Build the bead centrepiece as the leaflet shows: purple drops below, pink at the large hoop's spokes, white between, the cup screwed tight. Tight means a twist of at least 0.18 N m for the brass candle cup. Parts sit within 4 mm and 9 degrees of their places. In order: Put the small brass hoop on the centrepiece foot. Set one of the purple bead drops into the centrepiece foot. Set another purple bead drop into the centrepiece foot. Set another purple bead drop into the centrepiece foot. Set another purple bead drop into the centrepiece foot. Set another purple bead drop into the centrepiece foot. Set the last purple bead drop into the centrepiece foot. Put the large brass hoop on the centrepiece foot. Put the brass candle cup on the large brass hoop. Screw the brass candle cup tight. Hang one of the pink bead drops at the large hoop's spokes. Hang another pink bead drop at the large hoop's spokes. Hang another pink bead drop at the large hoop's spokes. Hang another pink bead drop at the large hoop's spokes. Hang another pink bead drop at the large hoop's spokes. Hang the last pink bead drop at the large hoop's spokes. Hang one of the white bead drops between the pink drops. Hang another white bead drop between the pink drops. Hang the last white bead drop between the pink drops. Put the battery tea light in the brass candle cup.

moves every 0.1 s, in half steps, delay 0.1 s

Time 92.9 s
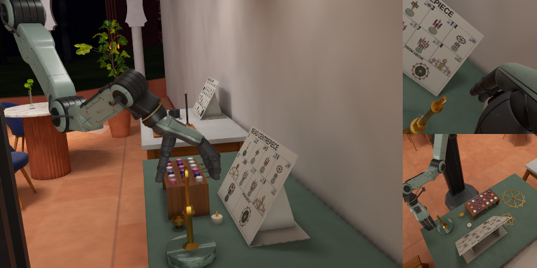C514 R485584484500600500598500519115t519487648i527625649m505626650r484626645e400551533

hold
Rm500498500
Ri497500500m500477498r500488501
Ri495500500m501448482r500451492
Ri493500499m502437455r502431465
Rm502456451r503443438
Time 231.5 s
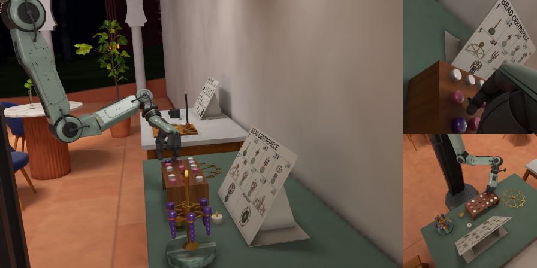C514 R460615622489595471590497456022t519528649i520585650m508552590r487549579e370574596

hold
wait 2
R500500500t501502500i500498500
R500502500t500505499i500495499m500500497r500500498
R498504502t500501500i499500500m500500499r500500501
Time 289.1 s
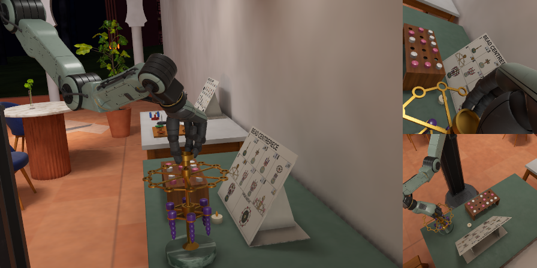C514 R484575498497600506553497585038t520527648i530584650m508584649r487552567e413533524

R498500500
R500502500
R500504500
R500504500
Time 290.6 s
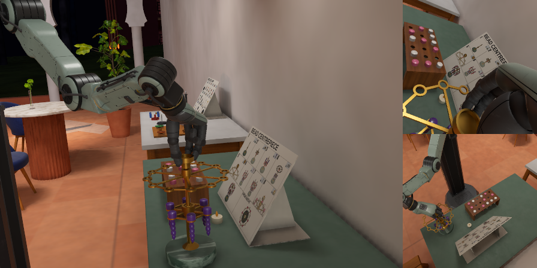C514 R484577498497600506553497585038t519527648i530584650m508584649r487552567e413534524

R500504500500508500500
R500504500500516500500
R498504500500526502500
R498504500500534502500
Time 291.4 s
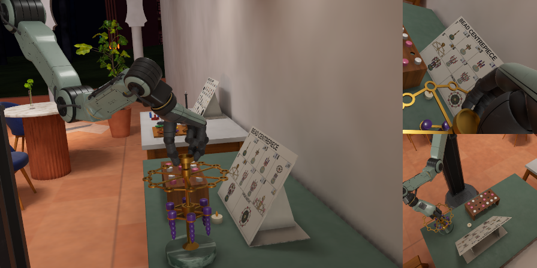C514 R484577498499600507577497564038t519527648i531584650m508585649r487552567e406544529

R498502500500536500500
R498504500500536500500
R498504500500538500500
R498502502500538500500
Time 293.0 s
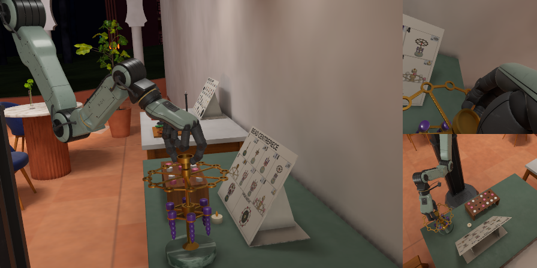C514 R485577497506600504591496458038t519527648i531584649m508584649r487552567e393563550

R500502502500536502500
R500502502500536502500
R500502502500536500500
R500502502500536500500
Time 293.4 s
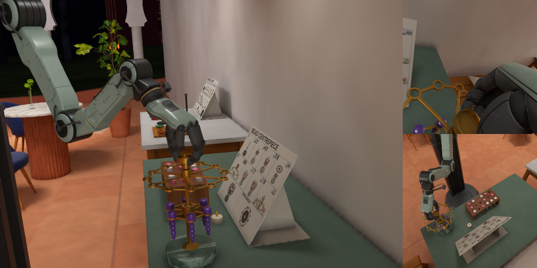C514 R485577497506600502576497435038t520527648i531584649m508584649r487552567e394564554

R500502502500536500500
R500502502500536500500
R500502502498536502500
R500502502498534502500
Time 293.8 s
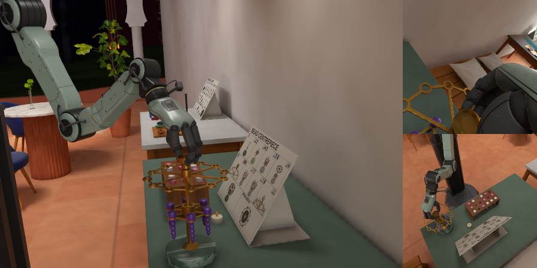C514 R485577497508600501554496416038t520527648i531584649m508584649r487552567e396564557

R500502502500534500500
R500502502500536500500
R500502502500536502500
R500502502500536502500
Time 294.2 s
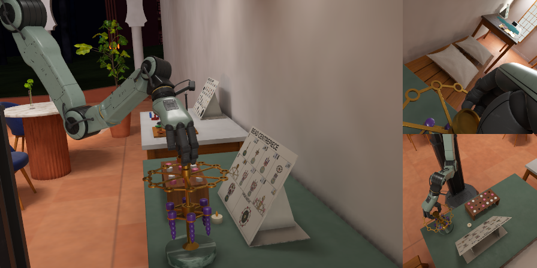C514 R485577497507600498529496405038t520527648i531584649m508584649r487552567e400562559

R500502502500536500500
R500502502500536500500
R500502502500534502500
R502502502500534502500
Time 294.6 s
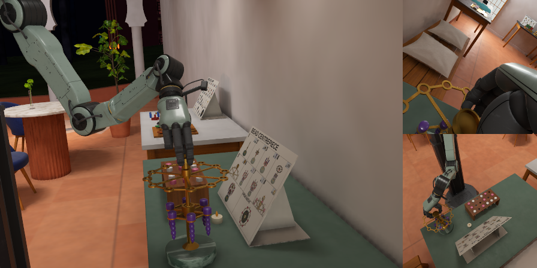C514 R485577497507600496502496400038t520527648i531584649m508584649r487552567e405559560

R500502502500528502500
R500502502500520500500
R500502500500510500500
hold
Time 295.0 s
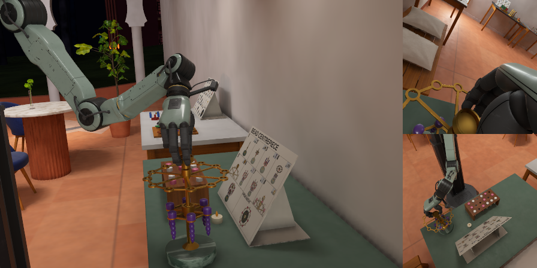C514 R485577496505600495480496402038t520527648i531584649m508584649r487552567e410556560

hold
Rt501506499i499497500m500497499
Rt500499500i500499500m500499500
Ri500501500m500501500
hold
Rt500499500i500501500m500501500
Ri500501500m500501500
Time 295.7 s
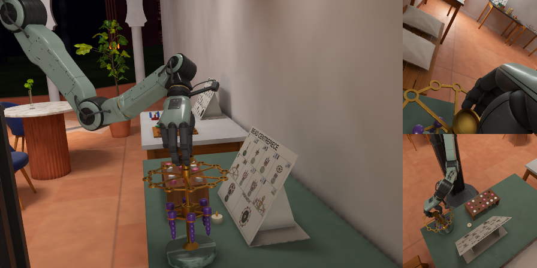C514 R484577496505600495479496402041t520525649i531585650m508586649r487552567e410556560

Rt500495500i500505500m500505500r500500501
Rt500495500i500508500m500506500r500498505
Ri500505500r500499506
Rr500499506
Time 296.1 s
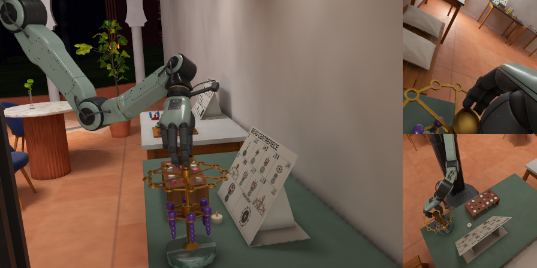C514 R485577497505600495479496402052t520521649i531592650m508591650r487551570e410556560

Rr500499506
Ri499500500r500498505
Rr500498504
hold
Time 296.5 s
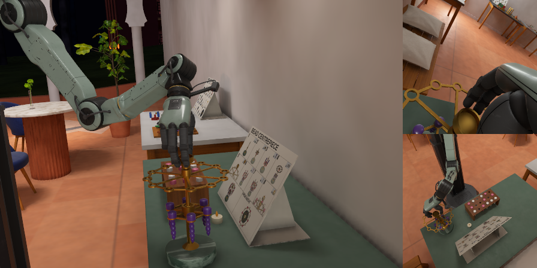C514 R485577496505600495479496402053t520520649i531593650m508592650r487549578e410556560

hold
R500500500500492500500r500500501
R500500500500484500500
R500500500500474500500
R498500500500466500500
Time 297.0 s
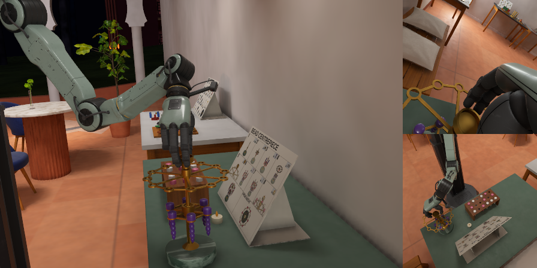C514 R485577497505600496485496401053t520520649i530593650m508592650r487548580e409557560

R498502500500464500500
R498502500500464500500
R500500500500464500500
R500500500502464498500
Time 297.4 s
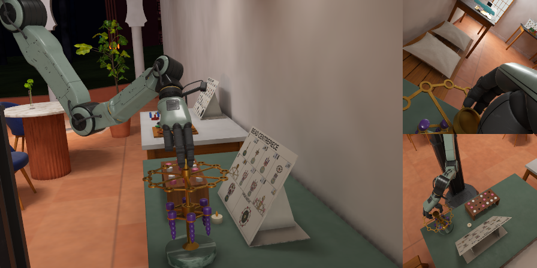C514 R485577497506600497513496401053t520520649i530593650m508592650r487548580e403560560

R498502498502464498500
R498502500500464500500
R500500500500464500500
R502498500500464498500
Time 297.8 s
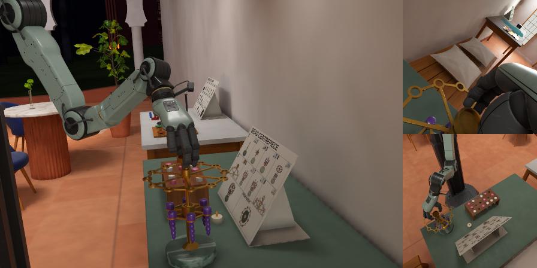C514 R485578497506600499540497408053t520520649i530593650m508592650r487548580e398563559

R500500498500464500500
R498500498500464500500
R498500498502464498500
R500500500502464498500
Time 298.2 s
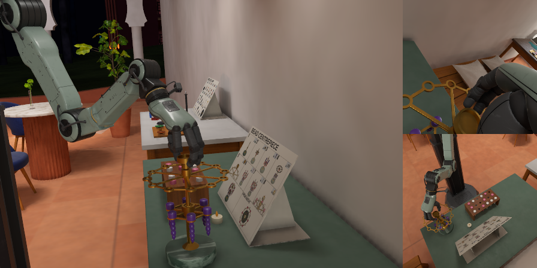C514 R485578497506600501564497423053t520520649i530593650m508592650r487548580e395564557

R500498500500464500500
R500498498500464500500
R500500500502464500500
R498500500502464500500
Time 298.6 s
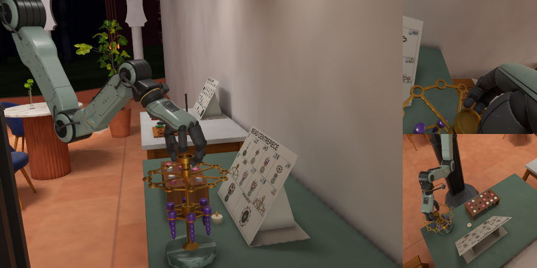C514 R485577497506600502583496445053t520520649i530593650m508592650r487548580e393564553

R498500498500464500500
R500500500500464500500
R500500500502464500500
R500500500502466500500
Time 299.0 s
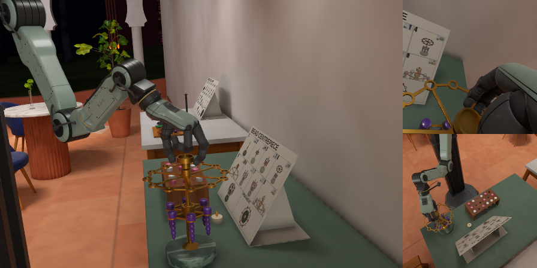C514 R484577498505600504595497470053t520520649i530593650m508592650r487548580e393562548

R500498498500466500500
R500500500500464500500
R500500500502464500500
R500500498502464500500
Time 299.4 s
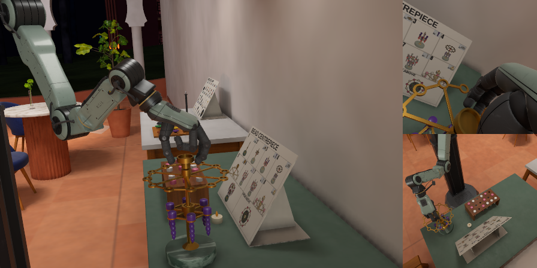C514 R484578498503600505600497498053t520520649i530593650m508592650r487548580e395559543

R500498498500464500500
R500498500500464500500
R502498500500464500500
R502500500500464500500
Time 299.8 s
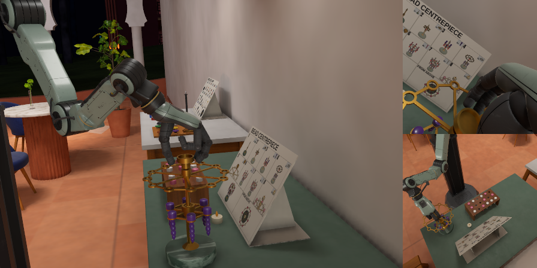C514 R484577498502600506596497526053t520520649i530593650m508592650r487548580e399554537

R500500500502464500500
R500500500502464500500
R500498500500464500500
R500498500500464500500
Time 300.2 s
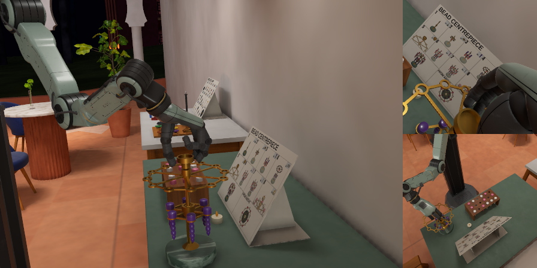C514 R484577498500600507585496552053t520520649i530593650m508592650r487548580e403547532

R500500500500464500500
R500500502500464500500
R502498502500466500500
R502498500500466500500
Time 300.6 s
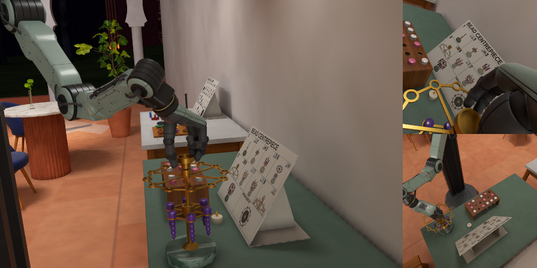C514 R484578498498600506567496574053t520520649i530593650m508592650r487548580e408540527

R500498500500472502500
R500498500500480502500
R500500498
hold
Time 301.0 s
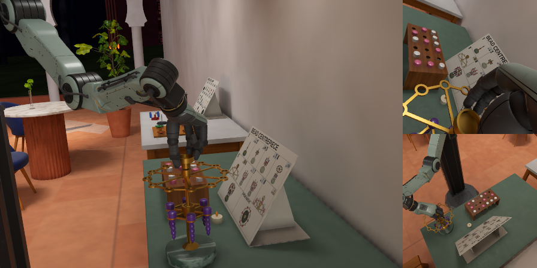C514 R484577498496600506549496587053t520520649i530593650m508592650r487548580e414532524

R498500500500500500500
hold
Rt500502500i500499500m500499500
Rt500505500i500495500m500495500
R500498500t500508500i500492500m500492500
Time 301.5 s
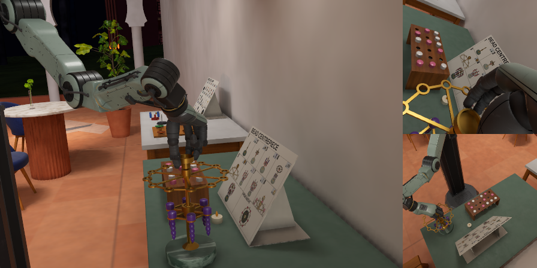C514 R483577498496600506548496587052t520521649i530592650m508592650r487548580e414532524

Rt500510500i500490500m500490500
Rt500510500i500490500m500490500
Rt500501500i500501500m500499500
Rt500507498i500499499m500498498r500500498
Rt501514496i499496498m500495497r500500496
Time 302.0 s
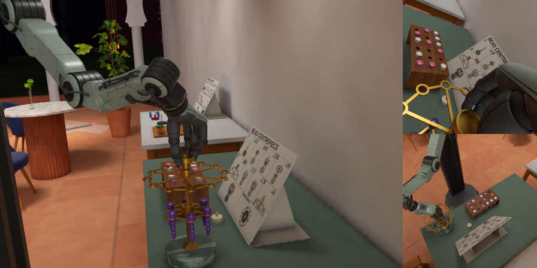C514 R484577498497600506548496587039t520526649i531584650m508585651r487548580e414532524

Rt501515497i499494499m500493498
Rt501515497i499492499m500491498r500500496
R500498502t501514497r500500497
Rr500500497
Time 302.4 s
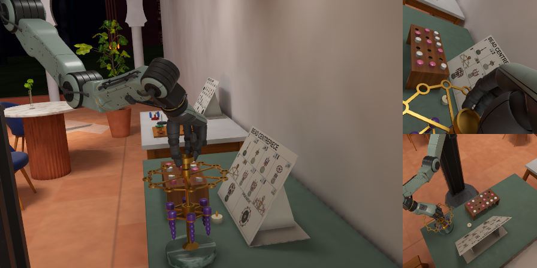C514 R483577498496600506548496587038t520528648i531585650m508585650r487548575e414532524

R500502500r500501497
R500504500
R500504500498508500500t501515497r500501497
R500504500498516500500
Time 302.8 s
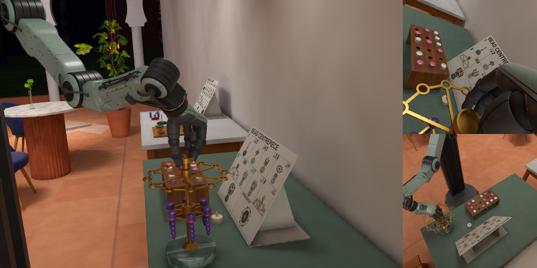C514 R484577498497600506549496587038t520527648i531584650m508585650r487549571e414532524

R498504500500526500500r500501497
R498504500500534500500
R500504500500536500500
R500504500500538500500r499502499
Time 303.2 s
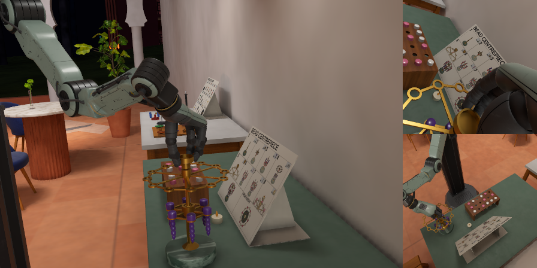C514 R484577498498600506566497575038t520527648i531584650m508585650r487550568e410538526

R500504500500538500500
R500506500500536500500
R500504500500536500500
R500504500500538500500
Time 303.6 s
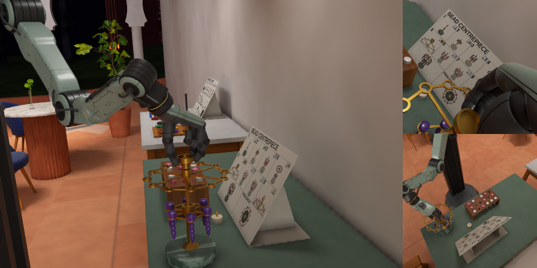C514 R484577498500600507585496553038t520527648i531584650m508585650r486552567e404546531

R500504500500538500500
R500504502500536500500
R498504502500536500500
R498504500498538500500
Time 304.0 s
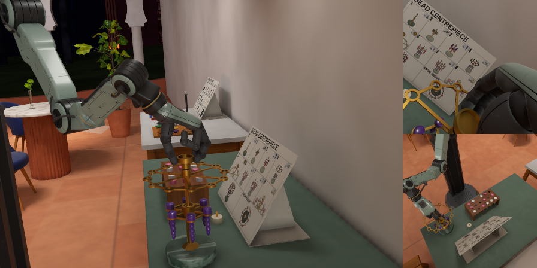C514 R484577498502600507596496528038t520527648i531584650m508585650r486552567e399553536

R500506500498538500500
R500506500500536500500
R500504500500536502500
R500504500500538502500
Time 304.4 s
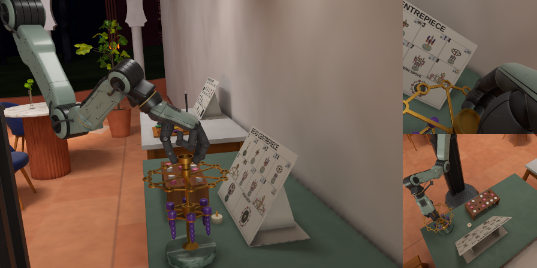C514 R484577498504600506600496500038t520527648i531584650m508585650r486552567e396558542

R500506500500538500500
R500504500500536500500
R500504500498536500500
R500504500498538500500
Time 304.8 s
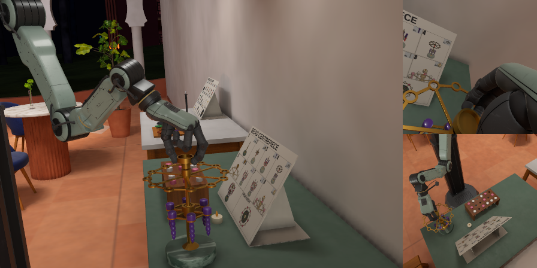C514 R485577498505600505596496472038t520527648i531584650m508585650r486552567e394561547

R500504500500538500500
R500504500500536502500
R500504500500536502500
R500504500500538500500
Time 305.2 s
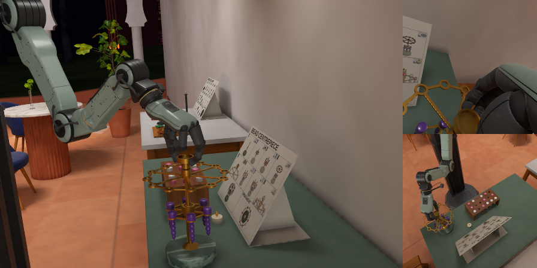C514 R485577497506600503584497446038t520527648i531584650m508585650r486552567e393563552

R500504500498538500500
R500504502498536502500
R500506502500536502500
R498506500500538500500
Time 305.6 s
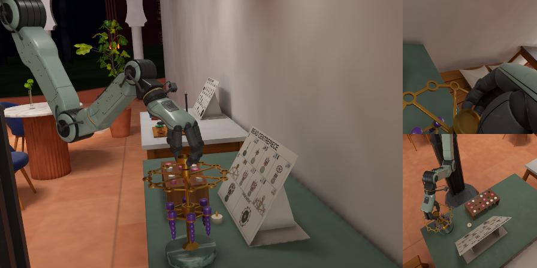C514 R485577497507600501566496425038t520527648i531584650m508585650r486552567e394564556

R498504500500538500500
R500504502500536502500
R500506500500536502500
R500506500500536502500
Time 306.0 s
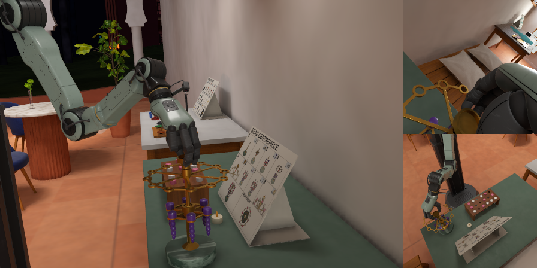C514 R485577497507600499542496409038t520527648i531584650m508585650r486552567e397563558

R498504500500538502500
R498506502500538502500
R498506500500536502500
R500504500500536502500
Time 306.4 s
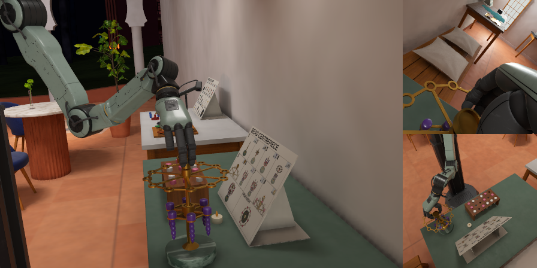C514 R485577497507600498515497401038t520527648i531584650m508585650r486552567e402561560

R500504500500538502500
R500504500500538500500
R498504500500536500500
R498504500500536502500
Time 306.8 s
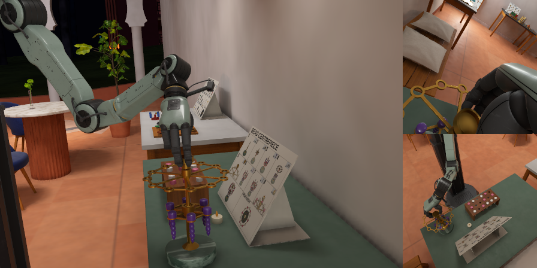C514 R485577496506600496487497401038t520527648i531584650m508585650r486552567e408558560

R500504500500530502500
R500504500500522502500
hold
hold
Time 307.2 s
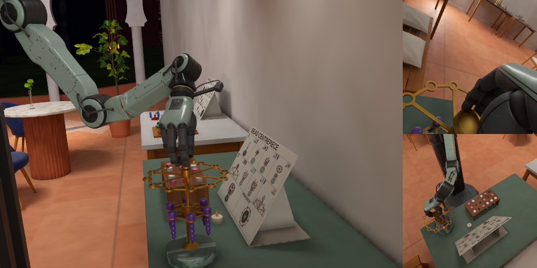C514 R485577496505600495468496405038t520527648i531584650m508584650r486552567e413554559

R498500500
R500496500
hold
hold
R498496500
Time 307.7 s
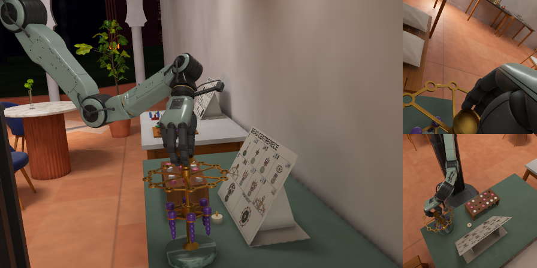C514 R485577496504600495468496405038t520527649i531584650m508585650r486552567e414553559

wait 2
Rt500507499i499497499m500496499
Rt501500500i500501500m500499500
Rt500499500m500501500
hold
Rt499500500i500501500m500501500
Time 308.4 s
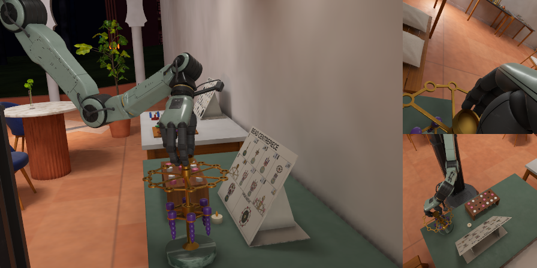C514 R484577496504600495468496405041t521525649i531585650m508586650r486552567e413553559

R500500500t500499500m500502500
Rt500496500i500506500m500505500r500500501
Rt500493500i500508500m500507500r500498505
Rt499495500i500506500r501497508
Rr501497508
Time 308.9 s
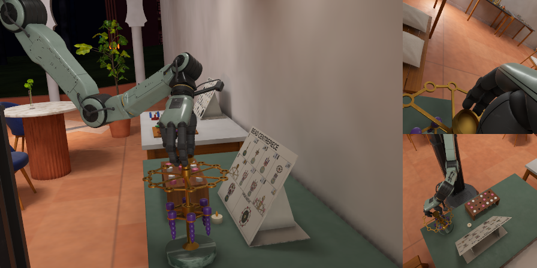C514 R484577496504600495468496405051t520521649i531591650m508591650r486551569e414553559

Rr500499506
Rr500499504
hold
Rr500500502
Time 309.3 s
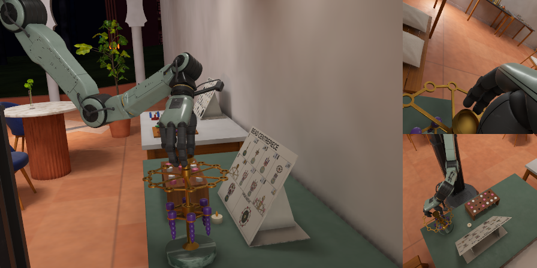C514 R485577496504600495468496405056t520519649i531594650m508594650r486549578e414553559

hold
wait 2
R500502500e498496500
Re496490501
Re494482503
